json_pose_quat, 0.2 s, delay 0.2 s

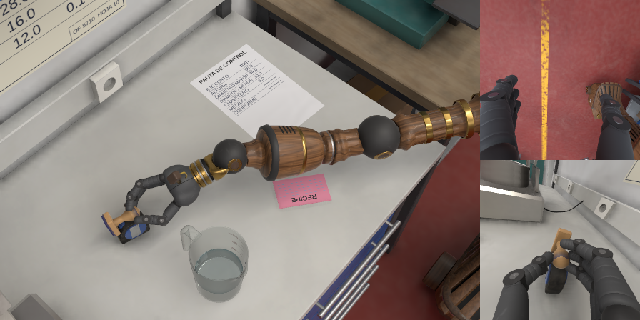R 827 -747 99, 88 -37 -30, -27 -90 33, 22, tips 0 -19 145, 23 9 144, 0 21 147, -23 14 146. L 509 688 204, 0 0 -100, 0 -100 0, 126, tips 0 76 145, 23 -74 147, 0 -74 147, -23 -74 147. Camera 1192 -163 1310, -42 -35 -84, -66 75 2
{"right": {"position": [0.827, -0.747, 0.099], "rotation": [0.218, 0.806, -0.019, 0.549], "gripper": 0.022, "thumb": [0.000, -0.019, 0.145], "index": [0.023, 0.009, 0.144], "middle": [0.000, 0.021, 0.147], "ring": [-0.023, 0.014, 0.146]}, "left": {"position": [0.509, 0.688, 0.204], "rotation": [0.000, -1.000, 0.000, 0.000], "gripper": 0.126, "thumb": [0.000, 0.076, 0.145], "index": [0.023, -0.074, 0.147], "middle": [0.000, -0.074, 0.147], "ring": [-0.023, -0.074, 0.147]}}

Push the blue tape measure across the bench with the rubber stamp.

{"right": {"position": [0.816, -0.746, 0.100], "rotation": [0.203, 0.828, -0.013, 0.522], "gripper": 0.007, "thumb": [0.000, -0.005, 0.140], "middle": [0.000, 0.004, 0.142], "ring": [-0.023, 0.009, 0.144]}, "left": {"position": [0.508, 0.688, 0.204]}}
